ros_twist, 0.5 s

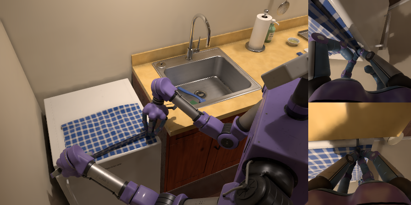R 559 -128 882, 6 33 -94, -12 94 32, 0, tips 0 -11 184, 11 4 180, -3 7 182, -12 -6 182. L 800 218 872, 46 -23 -86, -77 37 -52, 0, tips 0 4 181, 34 0 132, 1 -15 181, -34 0 132. Camera 152 626 1935, 33 -64 -70, -89 -46 0

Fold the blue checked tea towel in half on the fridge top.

right_twist: {linear: {x: 0.011, y: -0.011, z: 0.024}, angular: {x: -0.04, y: -0.08, z: 0.04}}
right_gripper: {position: 0.000}
right_thumb: {thumb_x: 0.000, thumb_y: 0.000, thumb_z: 0.000}
right_index: {index_x: 0.000, index_y: 0.000, index_z: 0.000}
right_middle: {middle_x: 0.000, middle_y: 0.000, middle_z: 0.000}
right_ring: {ring_x: 0.000, ring_y: 0.000, ring_z: 0.000}
left_twist: {linear: {x: 0.016, y: -0.016, z: 0.026}, angular: {x: 0.00, y: 0.00, z: 0.00}}
left_gripper: {position: 0.000}
left_thumb: {thumb_x: 0.000, thumb_y: 0.000, thumb_z: 0.000}
left_index: {index_x: 0.000, index_y: 0.000, index_z: 0.000}
left_middle: {middle_x: 0.000, middle_y: 0.000, middle_z: 0.000}
left_ring: {ring_x: 0.000, ring_y: 0.000, ring_z: 0.000}
